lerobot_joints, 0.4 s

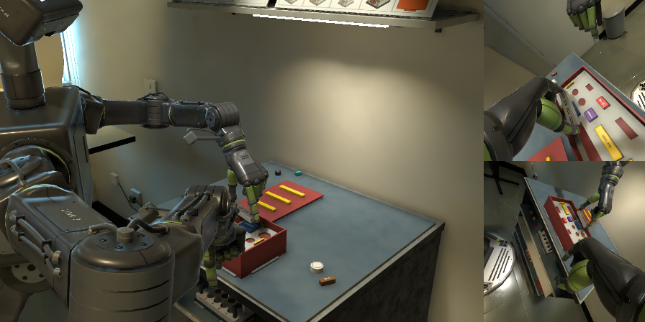R joints 107 68 -118 138 84 -40 1, 322 -144 105, 1 0 -100, 37 93 1, 24, tips 15 20 124, 15 74 125, 7 44 74, -10 40 66, -22 39 60. L joints 68 45 -69 113 81 -64 -4, 432 78 109, -1 0 -100, -38 93 1, 57, tips 15 1 125, 15 -95 127, 6 -45 63, -10 -42 56, -22 -42 51. Torso joints 380. Base. Camera 202 -884 640, 21 90 -38, 97 -24 -2
{"right_j1.pos": 106.7, "right_j2.pos": 67.7, "right_j3.pos": -118.1, "right_j4.pos": 137.6, "right_j5.pos": 84.0, "right_j6.pos": -39.6, "right_j7.pos": 0.9, "right_grip.pos": 25, "right_thumb_x.pos": 15.0, "right_thumb_y.pos": 19.6, "right_thumb_z.pos": 124.3, "right_index_x.pos": 15.1, "right_index_y.pos": 73.6, "right_index_z.pos": 125.3, "right_middle_x.pos": 6.7, "right_middle_y.pos": 43.7, "right_middle_z.pos": 73.7, "right_ring_x.pos": -9.8, "right_ring_y.pos": 39.8, "right_ring_z.pos": 65.8, "right_little_x.pos": -21.7, "right_little_y.pos": 39.3, "right_little_z.pos": 59.5, "left_j1.pos": 68.1, "left_j2.pos": 45.4, "left_j3.pos": -69.1, "left_j4.pos": 113.2, "left_j5.pos": 80.6, "left_j6.pos": -63.7, "left_j7.pos": -4.0, "left_grip.pos": 59, "left_thumb_x.pos": 14.9, "left_thumb_y.pos": 1.2, "left_thumb_z.pos": 125.5, "left_index_x.pos": 15.4, "left_index_y.pos": -95.4, "left_index_z.pos": 126.8, "left_middle_x.pos": 6.4, "left_middle_y.pos": -45.3, "left_middle_z.pos": 63.1, "left_ring_x.pos": -10.4, "left_ring_y.pos": -41.7, "left_ring_z.pos": 56.3, "left_little_x.pos": -21.9, "left_little_y.pos": -41.6, "left_little_z.pos": 51.0, "t1.pos": 379.8, "forward.pos": 0.0, "left.pos": 0.0, "turn_left.pos": 0.0}

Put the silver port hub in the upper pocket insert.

{"right_j1.pos": 106.7, "right_j2.pos": 67.5, "right_j3.pos": -118.1, "right_j4.pos": 137.4, "right_j5.pos": 84.2, "right_j6.pos": -39.6, "right_j7.pos": 0.8, "right_grip.pos": 24, "right_thumb_x.pos": 15.1, "right_thumb_y.pos": 18.9, "right_thumb_z.pos": 124.3, "right_index_x.pos": 15.1, "right_index_y.pos": 73.7, "right_index_z.pos": 125.2, "right_middle_x.pos": 6.6, "right_middle_y.pos": 43.7, "right_middle_z.pos": 73.8, "right_ring_x.pos": -9.9, "right_ring_y.pos": 39.8, "right_ring_z.pos": 65.8, "right_little_x.pos": -21.2, "right_little_y.pos": 39.3, "right_little_z.pos": 58.9, "left_j1.pos": 61.3, "left_j2.pos": 59.0, "left_j3.pos": -67.9, "left_j4.pos": 120.4, "left_j5.pos": 77.8, "left_j6.pos": -58.4, "left_j7.pos": -2.6, "left_grip.pos": 43, "left_thumb_x.pos": 15.1, "left_thumb_y.pos": -9.4, "left_thumb_z.pos": 126.3, "left_index_x.pos": 15.4, "left_index_y.pos": -87.1, "left_index_z.pos": 128.4, "left_middle_x.pos": 6.5, "left_middle_y.pos": -44.5, "left_middle_z.pos": 63.8, "left_ring_x.pos": -10.3, "left_ring_y.pos": -43.7, "left_ring_z.pos": 55.4, "left_little_x.pos": -21.5, "left_little_y.pos": -41.6, "left_little_z.pos": 50.8, "t1.pos": 379.8, "forward.pos": 0.0, "left.pos": 0.0, "turn_left.pos": 0.0}
